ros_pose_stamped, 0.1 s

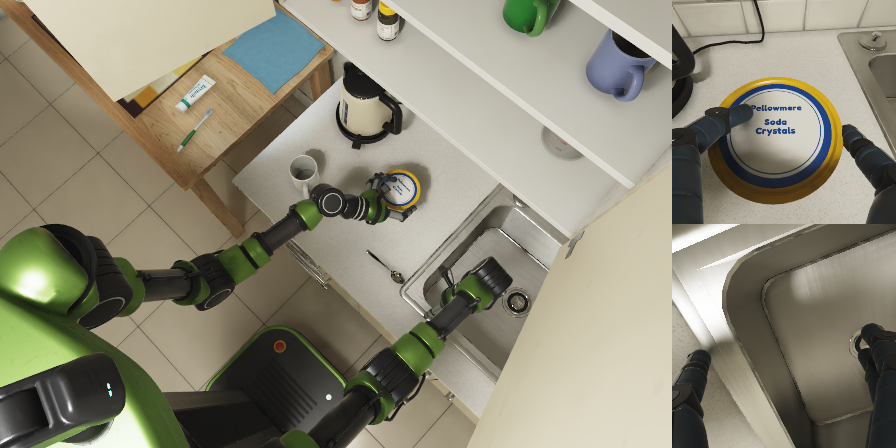R 598 -224 33, 8 5 -100, 97 -25 6, 126, tips 0 -75 146, 12 74 147, -12 74 147. L 704 67 112, 82 -7 -58, -14 -99 -8, 91, tips 0 56 145, 12 -35 147, -12 -69 144. Camera 289 -221 1489, 16 24 -96, 70 -71 -6
right_pose: {position: {x: 0.5981, y: -0.2236, z: 0.0334}, orientation: {x: 0.791, y: 0.610, z: 0.045, w: 0.005}}
right_gripper: {position: 0.1261}
right_thumb: {thumb_x: 0.0000, thumb_y: -0.0748, thumb_z: 0.1456}
right_index: {index_x: 0.0115, index_y: 0.0736, index_z: 0.1467}
right_middle: {middle_x: -0.0115, middle_y: 0.0736, middle_z: 0.1467}
left_pose: {position: {x: 0.7037, y: 0.0674, z: 0.1122}, orientation: {x: -0.884, y: 0.081, z: -0.461, w: 0.004}}
left_gripper: {position: 0.0910}
left_thumb: {thumb_x: 0.0000, thumb_y: 0.0563, thumb_z: 0.1446}
left_index: {index_x: 0.0115, index_y: -0.0346, index_z: 0.1465}
left_middle: {middle_x: -0.0115, middle_y: -0.0691, middle_z: 0.1437}

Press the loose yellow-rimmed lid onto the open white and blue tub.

right_pose: {position: {x: 0.6002, y: -0.2229, z: 0.0327}, orientation: {x: 0.791, y: 0.611, z: 0.044, w: 0.004}}
left_pose: {position: {x: 0.7059, y: 0.0696, z: 0.1101}, orientation: {x: -0.886, y: 0.081, z: -0.456, w: 0.003}}
left_gripper: {position: 0.0752}
left_thumb: {thumb_x: 0.0000, thumb_y: 0.0253, thumb_z: 0.1434}
left_index: {index_x: 0.0115, index_y: -0.0319, index_z: 0.1462}
left_middle: {middle_x: -0.0115, middle_y: -0.0301, middle_z: 0.1456}
